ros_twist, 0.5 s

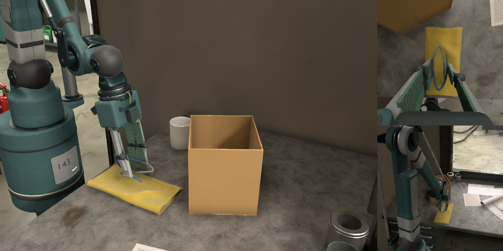R 542 -91 72, 19 0 -98, 0 -100 0, 44. Camera 1117 -763 622, -45 78 -44, 87 50 0

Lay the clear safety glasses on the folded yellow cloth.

twist: {linear: {x: 0.007, y: 0.000, z: -0.058}, angular: {x: 0.00, y: 0.00, z: 0.00}}
gripper: {position: 0.034}
